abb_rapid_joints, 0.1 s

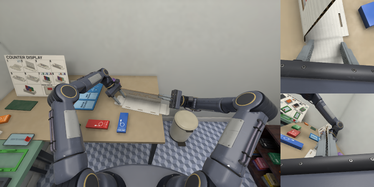R joints 29 56 15 88 64 86 2, 510 -105 954, 4 97 24, 81 -18 57, 2. L joints 16 66 24 50 -11 82 -113, 589 156 818, -25 -52 -82, -90 44 0, 59. Torso joints 454. Base. Head 2 47. Camera 50 2 1467, 68 2 -73, 3 -100 0
T_ROB_R: MoveAbsJ [28.9,56.3,15.5,88.1,64.5,85.7,2.0], vmax, fine, tool0;
T_ROB_R: g_MoveTo 2.0;
T_ROB_L: MoveAbsJ [16.2,65.8,24.3,50.4,-11.1,81.9,-113.2], vmax, fine, tool0;
T_ROB_L: g_MoveTo 59.4;
Set_torso [453.9];
Set_base [0.0,0.0,0.0];
Set_head [1.7,47.1];

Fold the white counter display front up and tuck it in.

T_ROB_R: MoveAbsJ [29.4,57.4,15.6,88.2,61.3,85.5,-6.5], vmax, fine, tool0;
T_ROB_R: g_MoveTo 0.0;
T_ROB_L: MoveAbsJ [16.4,66.2,24.1,51.0,-11.5,80.9,-113.6], vmax, fine, tool0;
T_ROB_L: g_MoveTo 59.5;
Set_torso [452.6];
Set_base [0.0,-0.1,0.0];
